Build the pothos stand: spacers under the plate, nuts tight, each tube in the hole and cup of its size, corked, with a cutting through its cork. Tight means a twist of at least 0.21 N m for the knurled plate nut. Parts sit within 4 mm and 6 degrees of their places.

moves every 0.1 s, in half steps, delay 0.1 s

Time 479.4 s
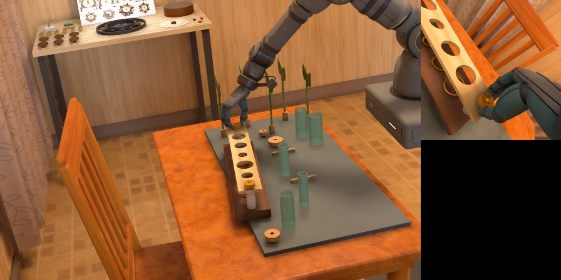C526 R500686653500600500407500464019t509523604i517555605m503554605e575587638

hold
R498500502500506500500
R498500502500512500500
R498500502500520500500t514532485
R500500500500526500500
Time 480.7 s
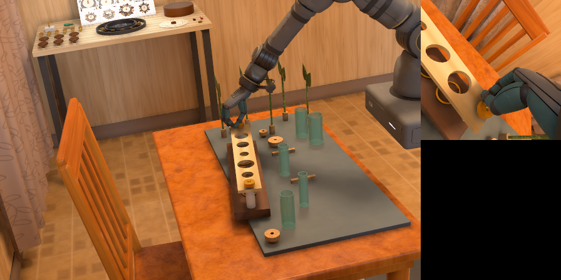C526 R500686652500600500402500481000t524546595i516542601m503546601e576586636

hold
Rt491508497i498490496m500497500
Rt491510496i498489495m500496500
R502500502t491511495m500496499
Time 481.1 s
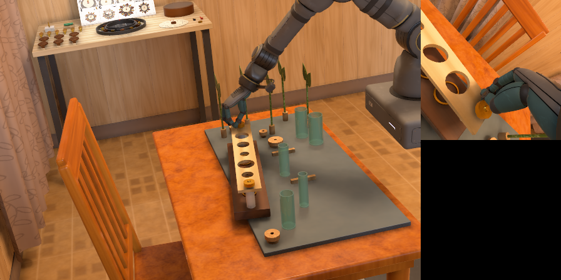C526 R499686653499600500402499482000t526546597i519541602m504543601e576586636

Rt492511495i499488494m500496499
Ri501486494
Rt494510495m500496499
R502498502t494510494i500486493m500496498
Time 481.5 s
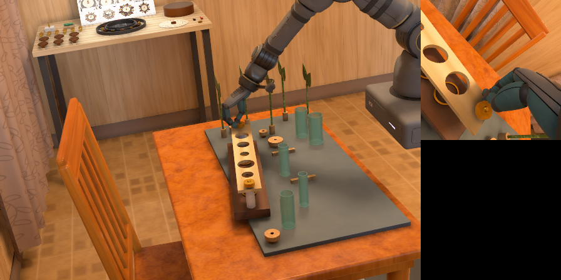C526 R499686652499600500402499482000t524548597i516541603m504542602e576586636

R502496502t493511493i500485492m500495498
R502494500t493512493i499485492
R502490500
R500486498t493511494i500487493
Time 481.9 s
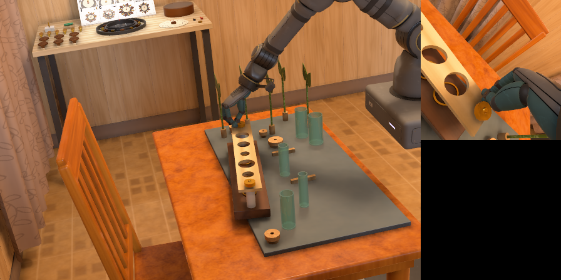C526 R499685652500600500402500482000t524548597i517540603m503540602e577585636

R500482500500498500500t492508496i500489495m501498499
R502482500500496500500t494510494i500488493m501497498
R504484499500490500500t493506497i500491496m501500500
R504488501500482500500t492495503i501499500m500505503
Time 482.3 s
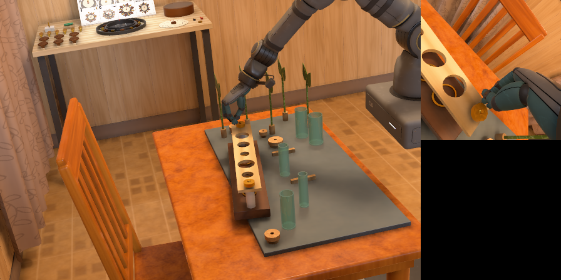C526 R499683652499600500402499480000t524548598i516538602m504538601e577584635

R506490501500474500500t491480506i501513503m499514504
R507494503500466500500t491481506m499509503
R510496500500462500500t491481505i501515503m500509501
R511500502500462498500t492489504i501507502m500503501
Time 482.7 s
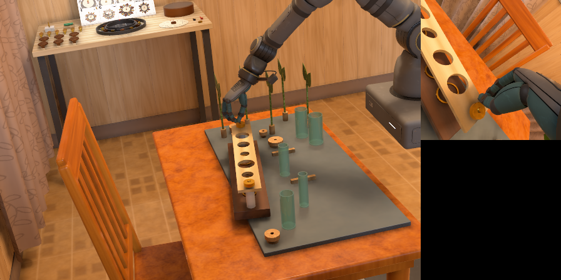C526 R501681652499600500406500465002t520534603i517548604m503549605e578584637

R511500504500460498500t494491501i500507501m500507501
R509502504500460498500t496489500i500510500m500511500
R507500505500456500500t497485500i500515500m500515500
R507502505498456500500t499498500i500503500m500503500
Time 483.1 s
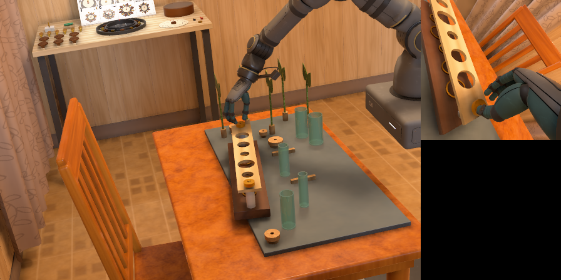C526 R502681653500600500417500444026t513520605i518558605m504559605e576586640

R507504503498458500500t500499500i499500500m500499500
R505506503498464500500t500500499i500499500m500499500e486522509
R504508499500474500500t500495500i500505500m500505500
R502510500500484500500t500499500i500501500m500501500
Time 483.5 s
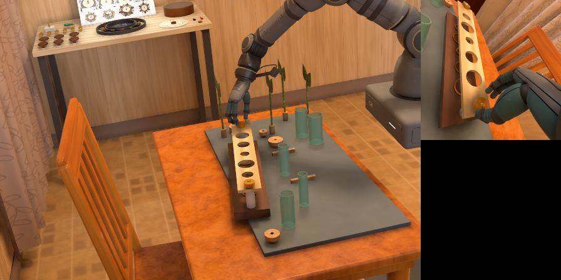C526 R503682653500600499434499425032t513517604i518562606m504562605e574589643

R500512500500490500500t500497500i500502500m500503500
R498514502t500499500m500501500
R498514502500496500500m500501500
R500512500i500499500m500499500
